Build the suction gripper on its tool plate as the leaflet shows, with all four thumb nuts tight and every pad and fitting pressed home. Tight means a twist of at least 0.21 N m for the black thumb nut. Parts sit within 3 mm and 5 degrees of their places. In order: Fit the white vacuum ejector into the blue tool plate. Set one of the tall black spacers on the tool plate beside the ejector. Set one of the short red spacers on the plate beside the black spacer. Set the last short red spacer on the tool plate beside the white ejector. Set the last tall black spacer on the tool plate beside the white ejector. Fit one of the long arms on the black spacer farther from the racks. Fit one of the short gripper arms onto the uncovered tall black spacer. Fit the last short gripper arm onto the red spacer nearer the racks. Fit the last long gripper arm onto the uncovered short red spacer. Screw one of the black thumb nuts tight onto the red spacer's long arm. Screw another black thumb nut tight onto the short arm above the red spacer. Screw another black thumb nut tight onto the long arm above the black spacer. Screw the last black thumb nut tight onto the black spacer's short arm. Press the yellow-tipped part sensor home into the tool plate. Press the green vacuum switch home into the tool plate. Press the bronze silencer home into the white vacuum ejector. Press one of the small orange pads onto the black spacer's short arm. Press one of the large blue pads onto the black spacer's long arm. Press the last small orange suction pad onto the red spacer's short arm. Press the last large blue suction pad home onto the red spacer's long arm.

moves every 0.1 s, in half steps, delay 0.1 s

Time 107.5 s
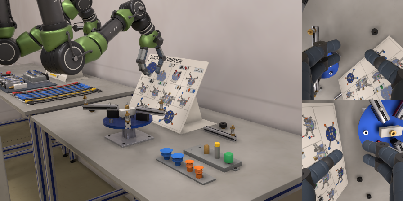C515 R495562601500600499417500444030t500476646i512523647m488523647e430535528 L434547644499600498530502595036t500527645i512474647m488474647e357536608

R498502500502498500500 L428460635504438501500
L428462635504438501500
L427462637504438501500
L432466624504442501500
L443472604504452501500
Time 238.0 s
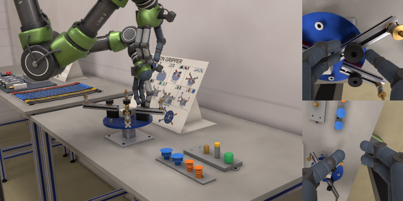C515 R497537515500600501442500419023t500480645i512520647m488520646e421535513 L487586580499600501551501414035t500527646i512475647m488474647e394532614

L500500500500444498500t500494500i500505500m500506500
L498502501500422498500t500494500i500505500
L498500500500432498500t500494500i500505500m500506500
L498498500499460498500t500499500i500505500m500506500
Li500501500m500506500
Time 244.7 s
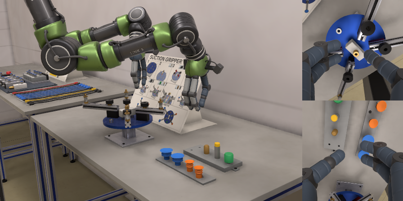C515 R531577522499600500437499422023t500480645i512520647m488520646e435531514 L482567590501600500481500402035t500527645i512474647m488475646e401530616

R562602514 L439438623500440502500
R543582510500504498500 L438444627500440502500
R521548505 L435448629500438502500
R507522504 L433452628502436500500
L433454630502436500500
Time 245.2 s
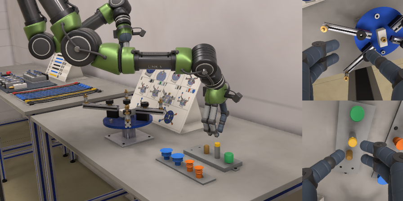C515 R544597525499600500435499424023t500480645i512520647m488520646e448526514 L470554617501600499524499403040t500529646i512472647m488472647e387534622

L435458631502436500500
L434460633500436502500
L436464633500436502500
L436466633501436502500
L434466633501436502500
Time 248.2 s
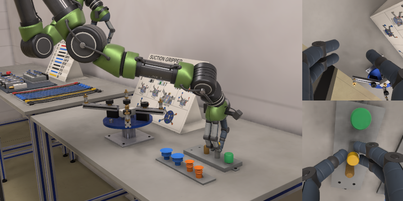C515 R545610524501600500435500424010t500485645i512510647m488513646e452524514 L440537679500600500596500473040t500529646i512472647m488472647e379535632

R498482500t500507497i500496498
R497466503t500507497i500495498m500494498
R496448507500498500500m500493497
R492432533
R485424573500494500500t500507498
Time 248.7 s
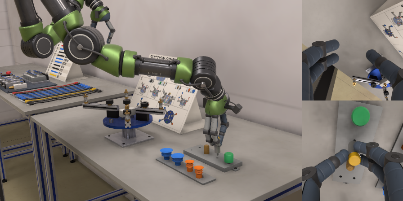C515 R545604525501600500435500424008t500487645i512510646m488513647e449525514 L440537679500600500596500473040t500529646i512472647m488472647e379535632

R472428611500492500500
R465436634500490500500i500494498
R451450641500490502500t500508497m500492497
R443458641500488502500t500509497
R430466636500488502500t500509496i500493497
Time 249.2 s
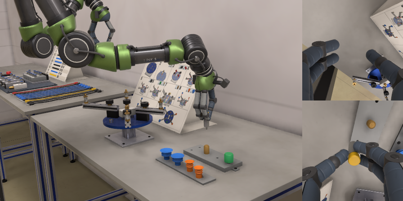C515 R538590550501600499440500420007t500487645i512509647m488513646e443528521 L440537679500600500596500473040t500529646i512472647m488472647e379535632

R418470631500488500500m500491496
R406474624500488500500t500509496
R395478615500488500500
R385482607500488500500
R377486597500488502500
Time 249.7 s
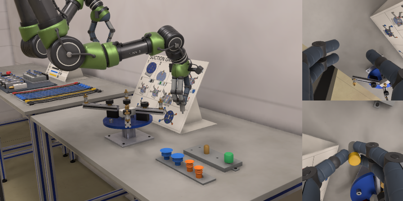C515 R519585578501600498448499415007t500487645i512509646m488512646e432532527 L440537679500600500596500473040t500529646i512472647m488472647e379535632

R369490587500488502500
R363496577500488502500
R371504560500488500500
R394510543
R426512526502494500500
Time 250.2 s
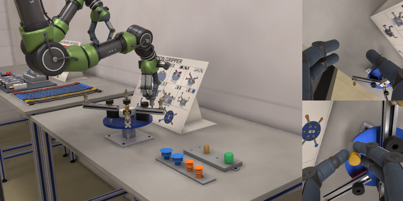C515 R492584595501600497455498411007t500487645i512509646m488512646e419535526 L440537679500600500596500473040t500529646i512472647m488472647e379535632

hold
hold
R496500499
R499500498500500502500
hold
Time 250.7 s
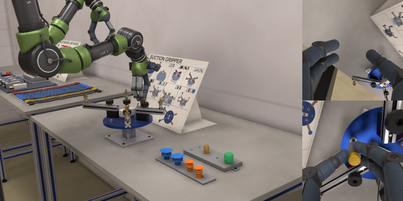C515 R485585598501600498457498410007t500487645i512509646m488512646e414535524 L440537679500600500596500473040t500529646i512472647m488472647e379535632

hold
hold
R499504498
R499508498500500502500
R500512498
R500512498498500501500
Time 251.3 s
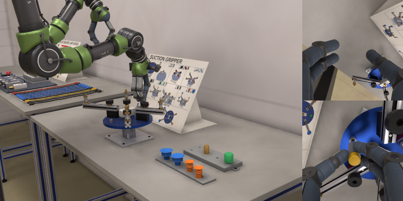C515 R485586598500600497457497410007t500487645i512509646m488513646e415535524 L440537679500600500596500473040t500529646i512472647m488472647e379535632

R499514498
R499512498
R499512498
hold
L499498498
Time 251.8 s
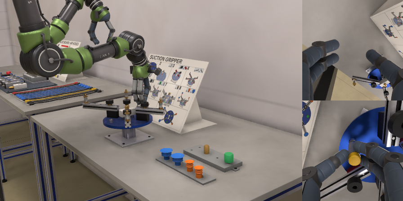C515 R485589598499600496457496410007t500487645i512509646m488513646e415535525 L440537679500600500596500473040t500529646i512472647m488472647e379535632

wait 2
R499500498t500512495i500490496m500487495
R499504498t500522489i500483492m500480491
R499508498t500527485i500478489m500476488
R499512498t500527484m500476488
R498514500i500479489
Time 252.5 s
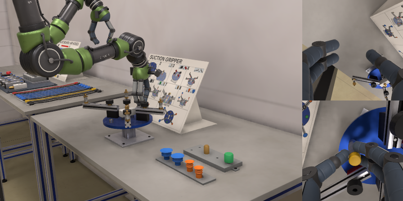C515 R485590598499600496457496410005t500488644i512508646m488512646e415535525 L440537679500600500596500473040t500529646i512472647m488472647e379535632

R497516497m500475487
R497520497t500525486
R499526498
hold
R497520495t500526485i500478488m500477489
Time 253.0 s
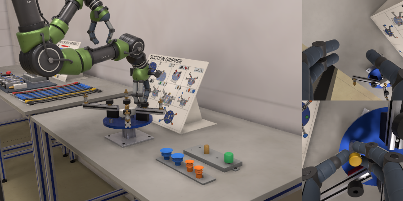C515 R486591598499600496457497410004t500489643i512508646m488512646e415535525 L440537679500600500596500473040t500529646i512472647m488472647e379535632

R497514495
R497510495
R497504495
R497500497
R497496497
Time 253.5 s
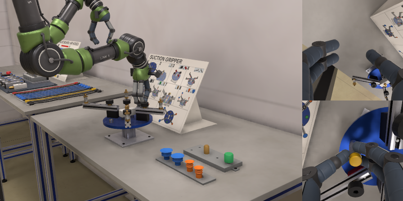C515 R486591598499600496457496410004t500489643i512508646m488512646e415535525 L440537679500600500596500473040t500529646i512472647m488472647e379535632

R497494497
hold
hold
R497496497t500524487i500480490m500479490
Rt500511495i500491496m500490496
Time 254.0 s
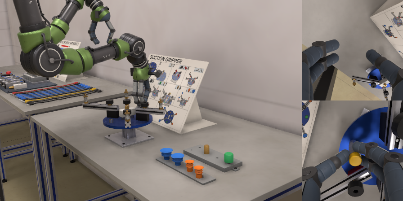C515 R486591598499600496457496410005t500489644i512508646m488512646e415535525 L440537679500600500596500473040t500529646i512472647m488472647e379535632

Rt500499500i500501500m500501500
R497492497t500498500i500502500m500502500
R497480497t500498500i500503500m500503500
R499462496t500497500i500504500m500503500
R509432486502504500500m500503500
R524412469500508500500t500497500i500504500m500503500
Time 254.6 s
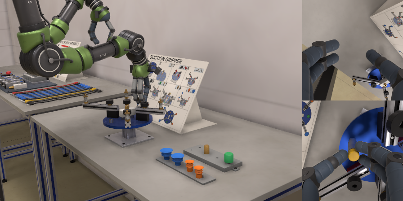C515 R485587597499600496457496410013t500484644i512512646m488516646e415535525 L440537679500600500596500473040t500529646i512472647m488472647e379535632

R547416439500516500500t500492500i500511500m500508500
R568438409500524498500t500492501i500511500
R585466390500530498500t500493501m500506500
R591486381500532498500
R593502380500532498500m500502500
